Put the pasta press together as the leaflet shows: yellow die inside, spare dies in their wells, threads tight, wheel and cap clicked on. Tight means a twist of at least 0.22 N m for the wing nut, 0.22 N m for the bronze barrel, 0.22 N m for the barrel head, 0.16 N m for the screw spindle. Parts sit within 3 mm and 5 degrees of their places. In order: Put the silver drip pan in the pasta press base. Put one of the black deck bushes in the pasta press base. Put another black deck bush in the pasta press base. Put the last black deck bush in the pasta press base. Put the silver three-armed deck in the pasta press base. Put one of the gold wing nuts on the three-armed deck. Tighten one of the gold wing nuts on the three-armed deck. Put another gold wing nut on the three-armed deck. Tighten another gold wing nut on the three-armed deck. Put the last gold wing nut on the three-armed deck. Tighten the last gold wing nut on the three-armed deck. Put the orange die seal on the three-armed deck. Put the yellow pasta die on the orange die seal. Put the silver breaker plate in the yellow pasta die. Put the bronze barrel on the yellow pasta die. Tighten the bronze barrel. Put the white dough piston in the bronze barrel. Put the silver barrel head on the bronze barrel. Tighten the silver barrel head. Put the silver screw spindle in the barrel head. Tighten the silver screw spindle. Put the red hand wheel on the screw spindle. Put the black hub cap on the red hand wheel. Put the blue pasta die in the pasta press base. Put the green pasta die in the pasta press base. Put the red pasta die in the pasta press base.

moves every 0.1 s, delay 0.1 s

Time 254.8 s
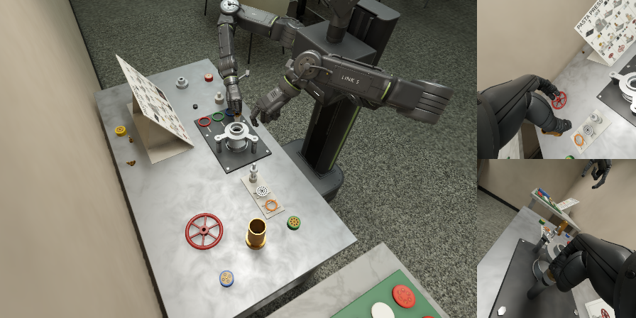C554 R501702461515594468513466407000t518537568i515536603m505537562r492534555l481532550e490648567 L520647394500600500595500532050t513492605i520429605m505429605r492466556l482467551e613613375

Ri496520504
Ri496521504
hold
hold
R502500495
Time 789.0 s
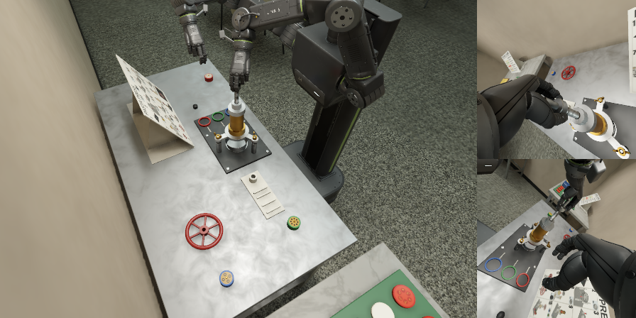C554 R463650483501600500539500408046t513510604i520568606m505568605r492534555l483533550e494625560 L498651439501600497522502598022t513479604i520445606m504445605r491464547l482465543e572586439

L501500499500525500500
L502499499501526500500
L502499499501526500500
L502500499500526500500
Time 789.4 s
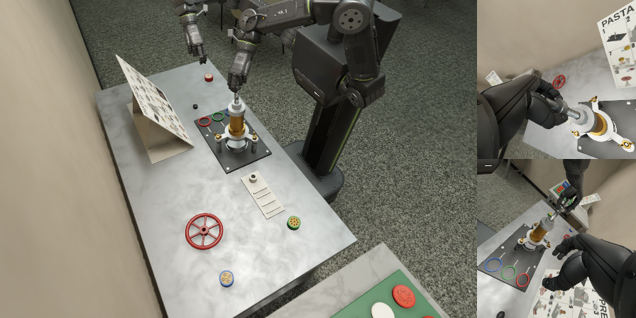C554 R463650483501600500539500408046t513510604i520568606m505568605r492534555l483533550e494625560 L498651439500600498548502588022t513479604i520445606m504445605r491464547l482465543e576584433

L502500499500526500500
L501500500500526500500
L501500500500526500500
L501500499501526501500t501473491m500513495
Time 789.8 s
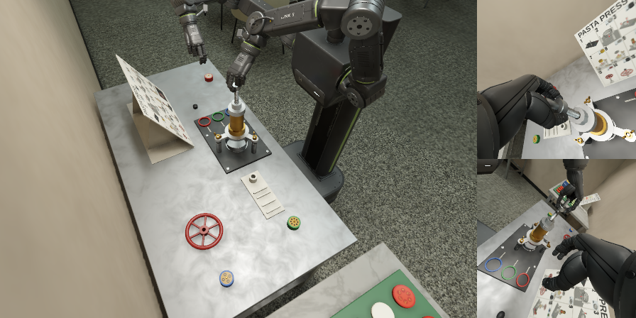C554 R463650483501600500539500408046t513510604i520568606m505568605r492534555l483533550e494625560 L498651439500600498571502571022t513479604i520445606m504445605r491464547l482465543e579583425

L501499499500526501500
L501500499500526500500
L501500499500526500500
L502500499500526500500
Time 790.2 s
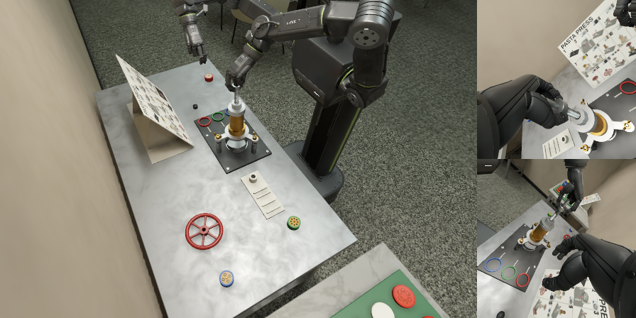C554 R463650483501600500539500408046t513510604i520568606m505568605r492534555l483533550e494625560 L498651439499600498588502548022t513480605i520445606m504445605r491464547l482465543e582585415

L502500499501526500500
L502500499501526500500
L501500499501526500500
L501499499500526500500
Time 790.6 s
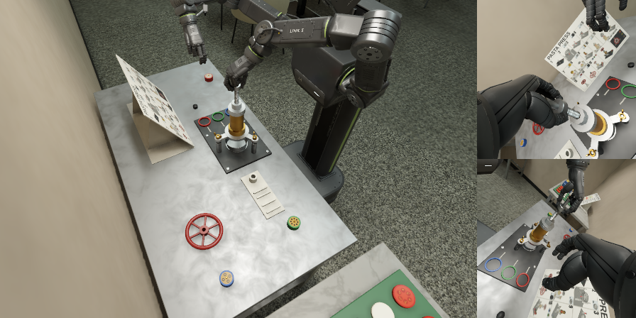C554 R463651483501600500539500408046t513510604i520568606m505568605r492534555l483533550e494625560 L498651439498600499598502521022t513480605i520445606m504445605r491464547l482465543e583588405

L501500499500525500500
L501500499500523501500
L501500499501519501500
hold
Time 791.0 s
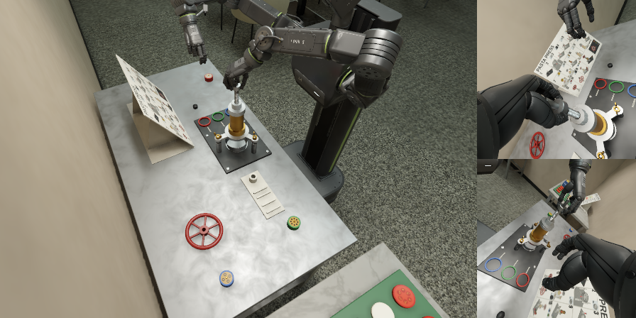C554 R463650483501600500539500408046t513510604i520568606m505568605r492534555l483533550e494625560 L498651439498600499600502495022t513480605i520445606m504445605r491464547l482465543e582594395

L501499499500506500500t500472490
hold
L501500499500501500500
hold
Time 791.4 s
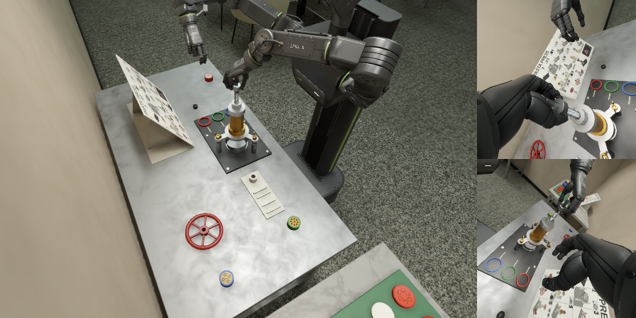C554 R463650483501600500539500408046t513510604i520568606m505568605r492534555l483533550e494625560 L498651439498600499599502487022t512480605i520445606m504445605r491464547l482465543e582597392

hold
L501499498500501500500
L501500499500505500500
L501500499500510500500
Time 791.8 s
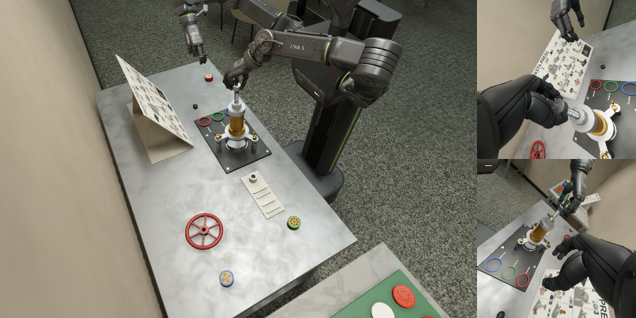C554 R463650483501600500539500408046t513510604i520568606m505568605r492534555l483533550e494625560 L498651439498600499599502486022t512480605i520445606m504445605r491464547l482465543e582597391

L501500499500516500500
L502500499500521500500
L502500499500525500500
L502500499501526500500
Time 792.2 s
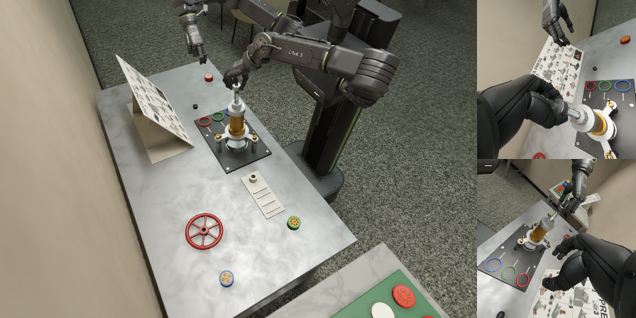C554 R463650483501600500539500408046t513510604i520568606m505568605r492534555l483533550e494625560 L498651439498600499595502469022t512480605i520445606m504445605r491464547l482465543e581601387

L502500498501526500500
L502500499500526500500
L502500498500526500500
L502500499500526500500
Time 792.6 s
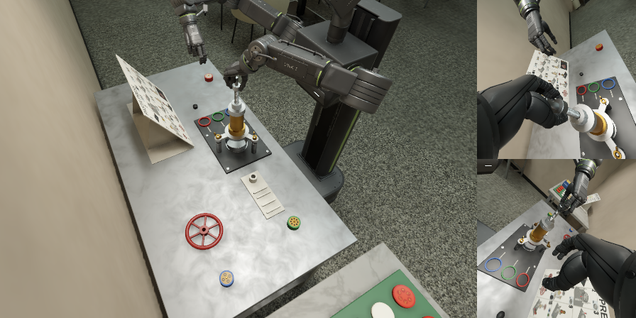C554 R463650483501600500539500408046t513510604i520568606m505568605r492534555l483533550e494625560 L498651439498600500580502441022t512479605i520445606m504445605r491464547l482465543e577611380

L502500498501527500500
L502500498501527500500
L502500498500527500500
L502501499500526500500
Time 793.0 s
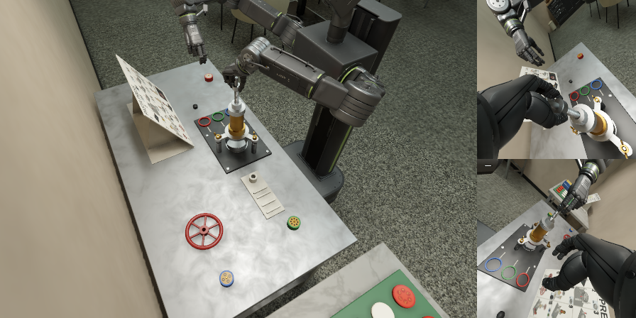C554 R463650483501600500539500408046t513510604i520568606m505568605r492534555l483533550e494625560 L498651439498600501563502422022t512479605i520445606m504445605r491464547l482465543e574617378

L502500499500526500500
L502500499500526500500
L501500499500527499500
L501501498500527499500
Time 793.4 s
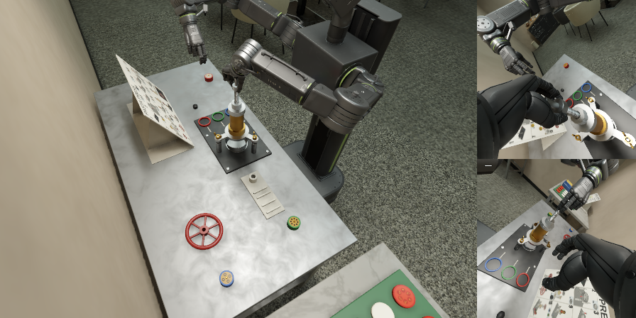C554 R463650483501600500539500408046t513510604i520568606m505568605r492534555l483533550e494625560 L498651439498600501539502408022t512479605i520445606m504444605r491464547l482465543e568623378

L502500498500527499500
L502500498500525500500
L502500499500521500500
L502500499500516500500
